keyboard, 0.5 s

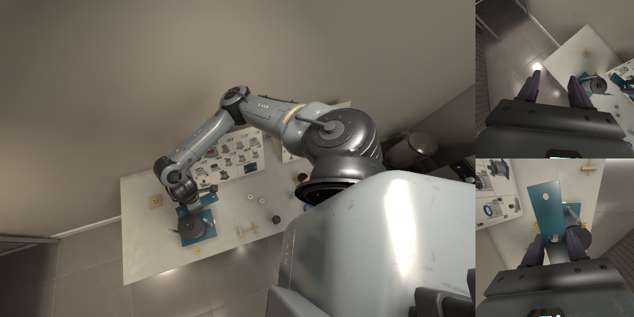R -169 769 170, 0 100 -1, 43 -1 -90, 44. L -346 542 -184, -49 81 33, 56 1 83, 55. Camera 1049, 0 90 44, 100 0 0

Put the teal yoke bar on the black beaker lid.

R> a37 f11 s71 e8 x10
